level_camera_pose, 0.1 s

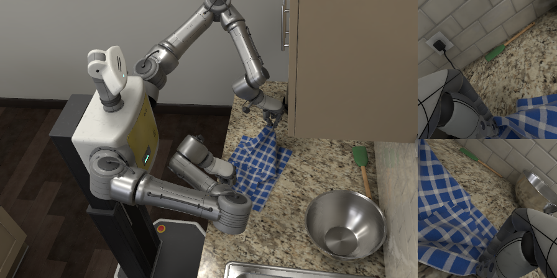R -100 1340 984, -1 100 0, 97 1 -24, 0, tips 16 39 135, 18 55 136, 7 47 76, -11 44 67. L 102 1292 1220, 0 100 0, -100 0 6, 0, tips 17 -40 136, 18 -55 136, 7 -48 68, -11 -47 60. Camera 1409, -9 74 67, 99 13 0
R475835496499600500597501476000t500500500i500500500m500500500r500500500 L526823555500600500400500506000t500500500i500500500m500500500r500500500

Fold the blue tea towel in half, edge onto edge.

R478829490489599502597511477000t502518494i503483493m500500497r500500497 L524816556499600500400499506000t502479493i503518493m500501501
